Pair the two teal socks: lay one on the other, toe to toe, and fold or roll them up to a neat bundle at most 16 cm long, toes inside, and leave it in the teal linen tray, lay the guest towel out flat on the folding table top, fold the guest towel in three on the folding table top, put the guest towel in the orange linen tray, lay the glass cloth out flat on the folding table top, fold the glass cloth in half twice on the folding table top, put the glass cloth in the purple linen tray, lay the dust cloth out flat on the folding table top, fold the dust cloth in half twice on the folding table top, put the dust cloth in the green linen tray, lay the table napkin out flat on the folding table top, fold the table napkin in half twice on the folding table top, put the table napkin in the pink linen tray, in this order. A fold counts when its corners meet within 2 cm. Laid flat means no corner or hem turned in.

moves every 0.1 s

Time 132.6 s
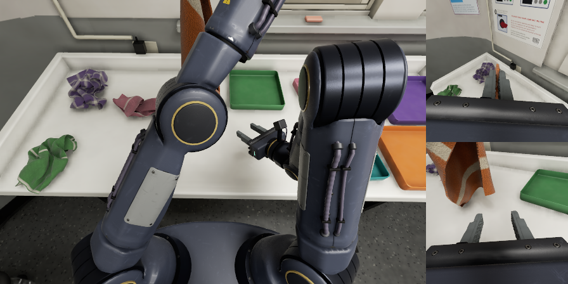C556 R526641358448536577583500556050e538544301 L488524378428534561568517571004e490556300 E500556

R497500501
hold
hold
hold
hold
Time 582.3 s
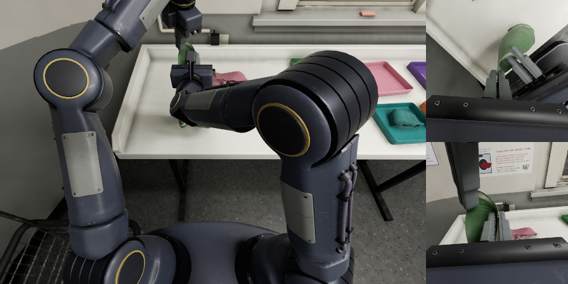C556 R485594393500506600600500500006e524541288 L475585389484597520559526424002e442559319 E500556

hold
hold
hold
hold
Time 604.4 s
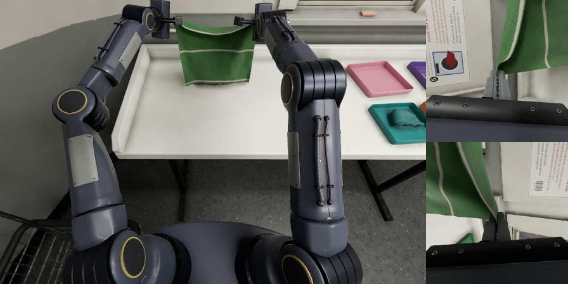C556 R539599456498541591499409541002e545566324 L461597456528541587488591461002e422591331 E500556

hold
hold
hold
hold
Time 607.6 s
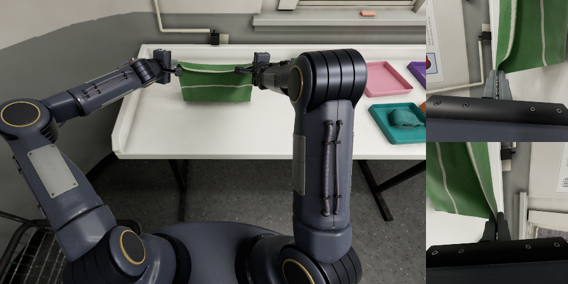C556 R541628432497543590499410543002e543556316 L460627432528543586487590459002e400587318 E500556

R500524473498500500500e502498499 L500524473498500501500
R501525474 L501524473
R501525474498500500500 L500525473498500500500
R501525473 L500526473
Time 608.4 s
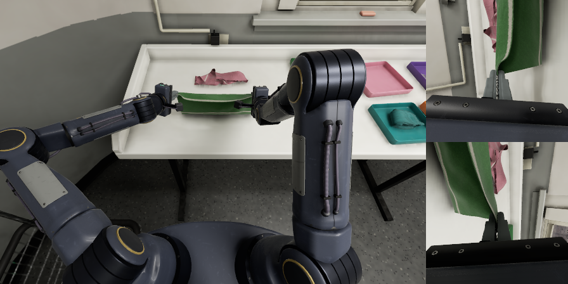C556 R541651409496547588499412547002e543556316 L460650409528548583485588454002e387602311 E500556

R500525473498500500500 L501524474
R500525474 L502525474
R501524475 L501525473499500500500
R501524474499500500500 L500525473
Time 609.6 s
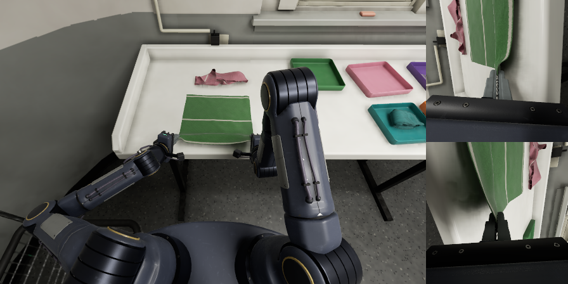C556 R541681376497550587499413550002e537573328 L460681377527551582485586452002e381655284 E500556

R500512484 L501511484e524553463
R501506492 L501505491e514526481
R501502497 Le506509494
L501500499
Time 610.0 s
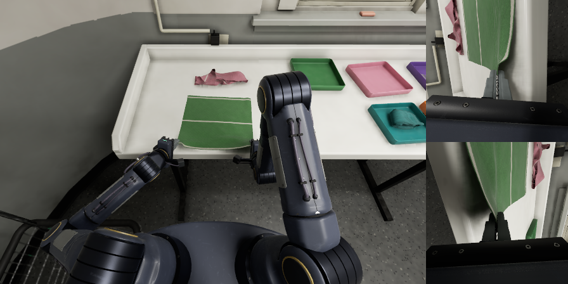C556 R541684373497550587499413550002e536577330 L460683374527551582485586452002e388669274 E500556

hold
hold
hold
R501498497 L500497496500501501500e495494500
R501498495499500499500 L500496492500502501500e490489499
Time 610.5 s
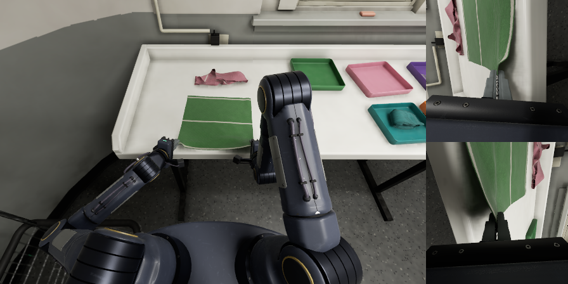C556 R541683373497550587499413550002e536577330 L460683373528551582484586452002e387669274 E500556

R501498493 L499496489501503500500e489488495
R501498492 L499497489501504500500e490490492
R501499494501500500500 L500498492501504500500
R500501497 L501500495501503500500
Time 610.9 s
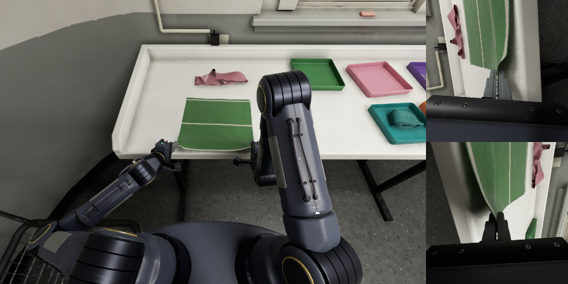C556 R541683371497550586498414550002e536576330 L460682370532550581482587454002e383665272 E500556

R500505499502500500500 L501505498501502499500
R501507499502500500500 L500508499502501499500
R501508499502500500500 L500509500e508513489
R501506500 L501507500502500500500e511516490
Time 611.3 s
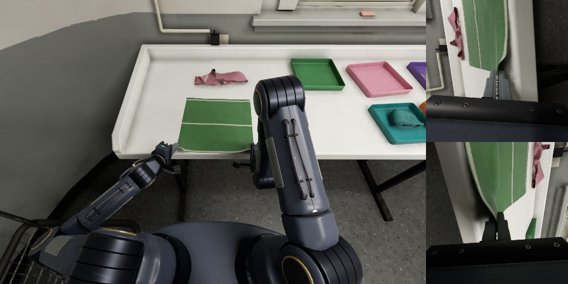C556 R541686371497548588498412548002e535580332 L460685369534548581482588456002e384667268 E500556

R501504499
hold
hold
hold
R501496501501500500514 L501496501500500500515
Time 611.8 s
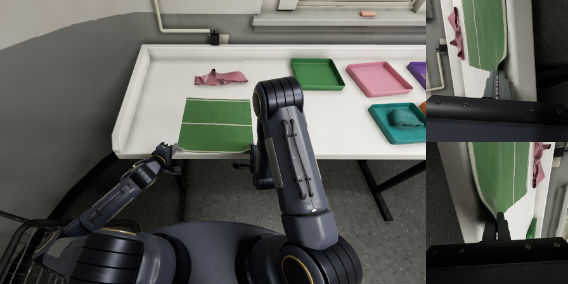C556 R541686371497548588498412548002e535582332 L460686370533547582482588457002e386669267 E500556

R501493502501500500519 L502493502500500500520
R500492500500500500500 L501493500
R500495496500500500522 L499495496500500500522
R501497489 L496496490
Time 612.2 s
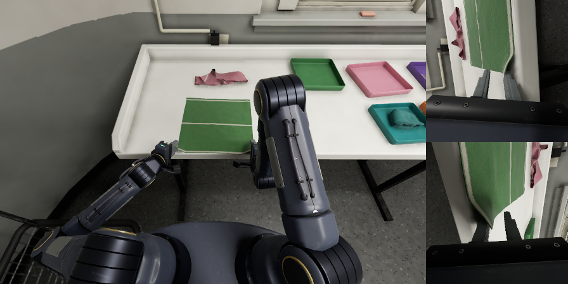C556 R541684370497547588498412547024e535580331 L460684369533547582482588456024e385668268 E500556

R501498485 L495497486
R501498484 L495497485
R501498484500500500505 L496497485500500500505
R501498485 L495498486
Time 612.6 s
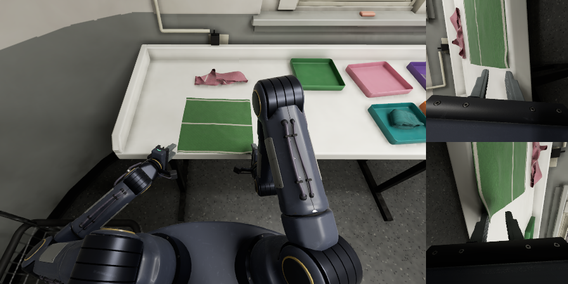C556 R541683365497547588498412547029e534580332 L458683364533547582482588456029e383667262 E500556

R501498486 L496498487
R501498489 L496498490
R501498492 L498498492
hold
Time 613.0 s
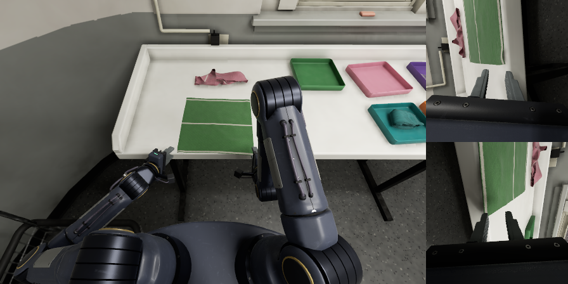C556 R542683360497547588498412547029e533581332 L456682360533547582482588456029e382665257 E500556

R500499498500500500504 L501499498500500500504
hold
hold
R501500499
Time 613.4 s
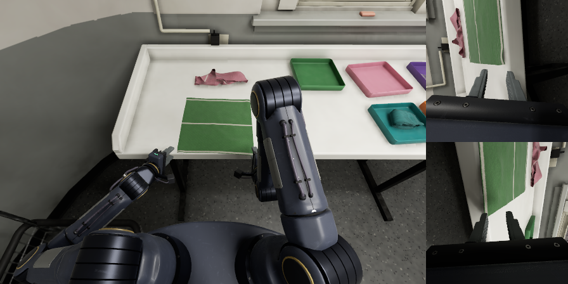C556 R541683360497548588498412547031e533581332 L456682360533547582482588456033e382665257 E500556

L500499499501500500497
R501500499500500500497
hold
hold
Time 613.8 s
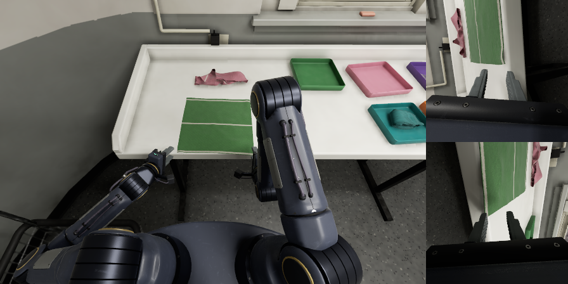C556 R541683360497548588498412548032e533581332 L456682360533547582483589457031e382666256 E500556

R500500498498500500500 L502500499498498501503
R500501498496500501509 L503501499495496502509
R500502498494501501500 L504502500493495502500
R501503497492501500515 L505503501492493502509e511511521
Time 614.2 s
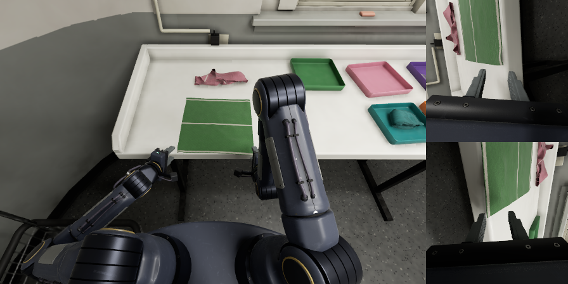C556 R541684360498553585499415553045e534578331 L457683360528553580483585450045e383667260 E500556

R500503497491501500500 L505503501491492503500
R500504498491502500506 L505504501491492503506e509505530
R499504499491502500500 L505504501491492503500e503495535
R499504498491501500500 L505505502491492503500e501489539
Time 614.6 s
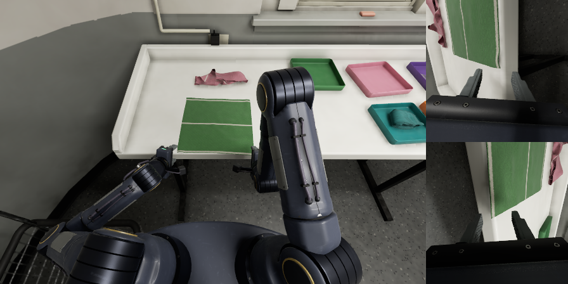C556 R541685359499562578500422562051e535572328 L458685360518563576486578439051e387669272 E500556

R500504498491500500500 L506505502491492503500e501485540
R500505499490500500504 L506505502491493502504e502483539
R500505500490500500500 L506505503490493501500e504482538
R499505501491500500500 L505506504490492501500e505481536
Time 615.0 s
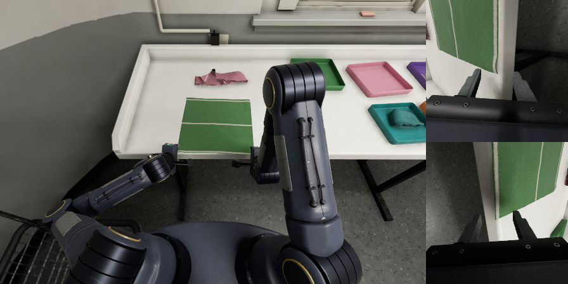C556 R541688359500574568500432574055e536567325 L461688362508574567492567426055e387662288 E500556

R500506501491500500500 L506506505490492501500e507480536
R500506502491500500503 L506506504491493501500e508480532
R500504501492500500500 L505505503493495501500e507484525
R500502501494500500500 L504504502495496501506e505488517
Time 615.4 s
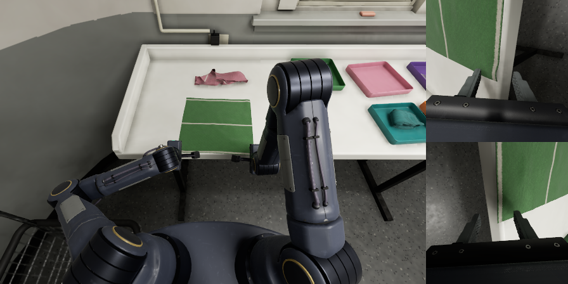C556 R540690360500581559500441581058e538565323 L463690364501581559498559419055e390655301 E500556

R500501500 Le503494509
hold
L500499499500500500497
hold
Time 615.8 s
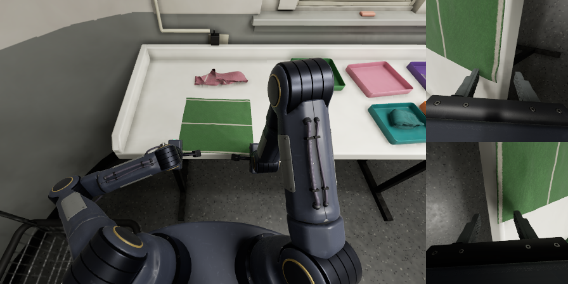C556 R540690360500582557500443582058e538564323 L463690364500582557500557418061e391653303 E500556

hold
L501499499500500500507
hold
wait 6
L500500500
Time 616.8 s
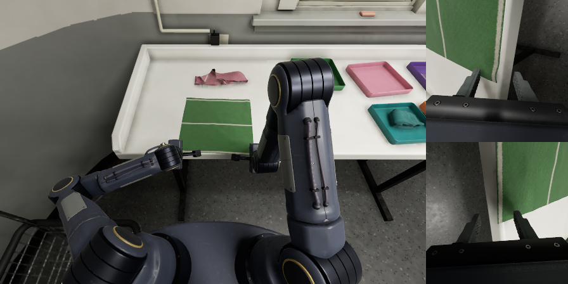C556 R540690360500582557500443582058e538564323 L463690364500582557500557418058e391653303 E500556

hold
hold
L500499500
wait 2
R500503499 L500502499
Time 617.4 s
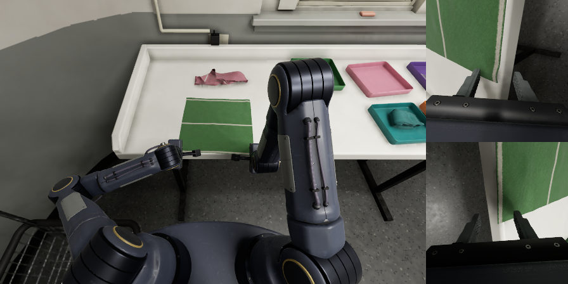C556 R540690360500582557500443582058e538564323 L463691365500582557500557418058e391653303 E500556

R500507499 L500505499
R501508499 L500506499
R501506499 L501504499
L501502499
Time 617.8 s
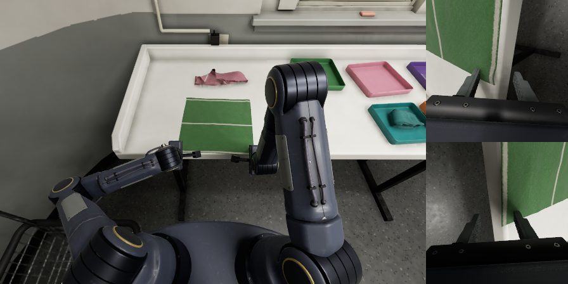C556 R540693360500582558500442582058e537567325 L463693364500582557500557418058e391654303 E500556

R500502499 L500501499
R500502498 L500501497
R501501496 L500501495
R501501494 L501501492
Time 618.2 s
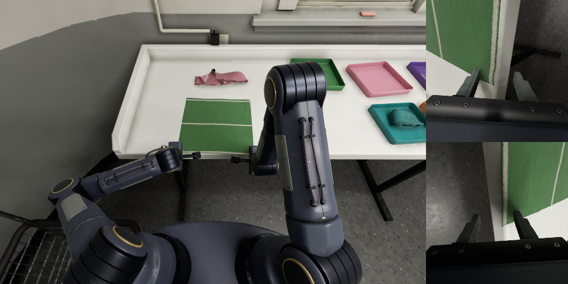C556 R540693360500581558500442581059e537567325 L463693364500582557500557418059e391654302 E500556

R501501493 L500501489
R500501492 L500501487
R500501491 L500501487
R501501491 L501501488
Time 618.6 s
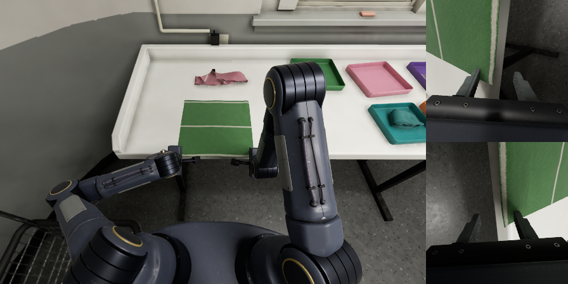C556 R540693357500581558500442581059e537567325 L463693359500582557500557418059e390654301 E500556

R501501492 L501501488
R501501494 L500501490
R500501495 L500501492
hold
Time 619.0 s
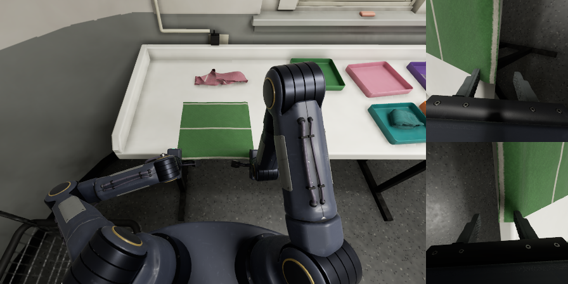C556 R540693356500582558500442582058e537567325 L463693356500582557500557418059e389654300 E500556

hold
R501500499
hold
R501500499500501501494 L500501499499500500493
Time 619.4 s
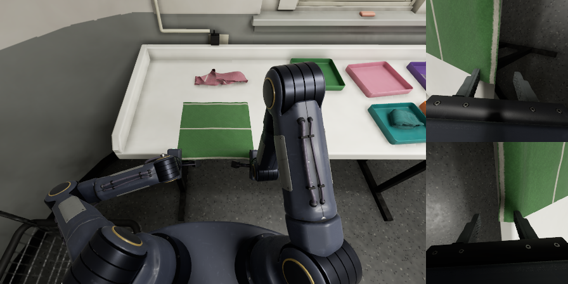C556 R540694355500582557500443582058e537568325 L463693356500582557500557418059e389654300 E500556

R501499501501501501500 L500500500500500500500
R501498503502500500492 L500499501502500500492e498493503
R500497505504500500492 L501498503504500500500e497489505
R500496506505500500500 L501498504504500500492e497489505
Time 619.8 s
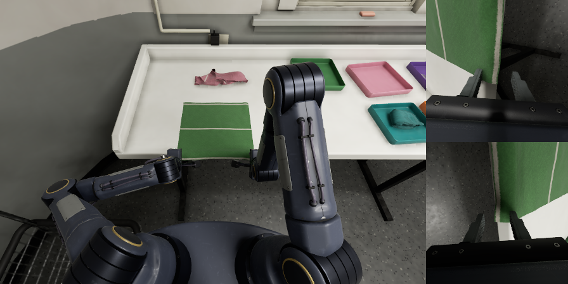C556 R540693356500580560501440580044e537568325 L463693357500580560500560420051e388652301 E500556

R500495505506500500492 L500496505505500500500
R501495505507500500500 L500496505506500500492
R500494505507500500492 L501494505506500500500e498497500
R500494504506500500500 L501493504506500500492e498493503
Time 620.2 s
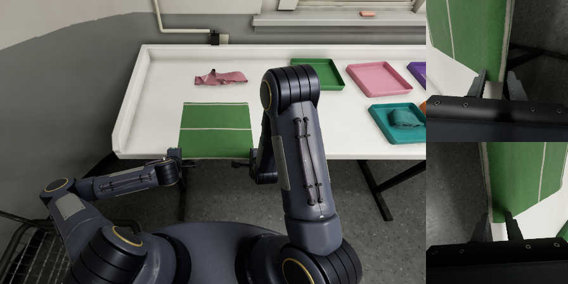C556 R540691359500574568501432574028e536570326 L463691359500574567500567426030e387651301 E500556

R500493503504500500492 L501492503505500500500
R501493502503500500500 L501492502504500500492
R501493501502500500492 L500493502
R501495501 L500495501501500500492
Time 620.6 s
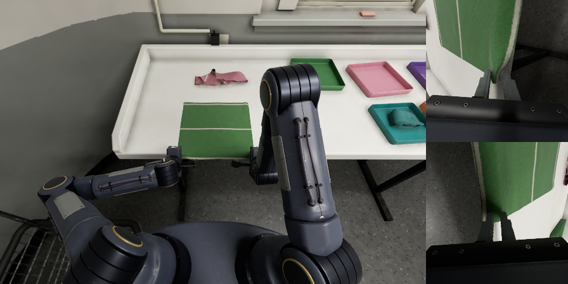C556 R540688360500571570501430571012e535569326 L463688361500571570500570429014e387649302 E500556

R500498501500500500495
R500499500 L501499500500500500495
R500499499500500500497
L500499499500500500497
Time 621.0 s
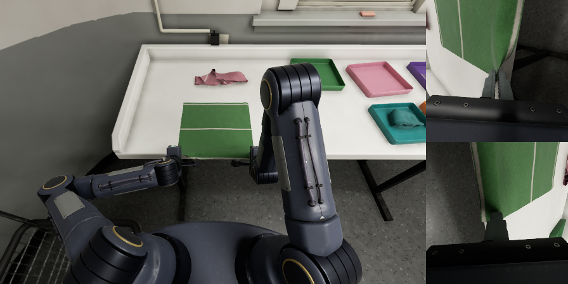C556 R540688360500571570501430571000e535568325 L463688361500571570500570429003e387648302 E500556

hold
hold
hold
L501500499500501500497
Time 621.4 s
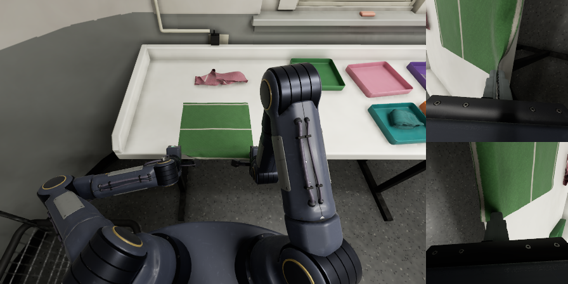C556 R540688360500571570501430571000e535568325 L463688361500571570500570429002e387648302 E500556

hold
hold
R501497496502500500514
R501494492504500500517
